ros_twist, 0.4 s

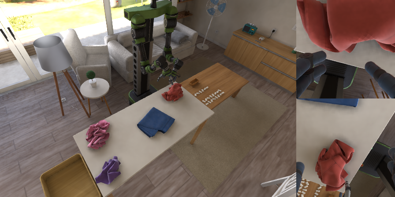R 559 -240 1103, 1 0 -100, -87 -50 0, 126, tips 0 -75 146, 12 74 147, -12 74 147. L 453 3 902, 1 0 -100, 18 -98 1, 60, tips 0 39 145, 12 -38 146, -12 -38 146. Base. Camera 1319 -1135 2140, -49 45 -75, 62 78 5

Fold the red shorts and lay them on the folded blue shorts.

right_twist: {linear: {x: 0.000, y: 0.000, z: 0.000}, angular: {x: 0.00, y: 0.00, z: 0.00}}
right_gripper: {position: 0.126}
right_thumb: {thumb_x: 0.000, thumb_y: 0.000, thumb_z: 0.000}
right_index: {index_x: 0.000, index_y: 0.000, index_z: 0.000}
right_middle: {middle_x: 0.000, middle_y: 0.000, middle_z: 0.000}
left_twist: {linear: {x: -0.012, y: -0.007, z: -0.042}, angular: {x: 0.00, y: 0.00, z: 0.49}}
left_gripper: {position: 0.036}
left_thumb: {thumb_x: 0.000, thumb_y: -0.030, thumb_z: -0.004}
left_index: {index_x: 0.000, index_y: 0.027, index_z: -0.002}
left_middle: {middle_x: 0.000, middle_y: 0.027, middle_z: -0.002}
cmd_vel: {linear: {x: 0.000, y: 0.000}, angular: {z: 0.000}}
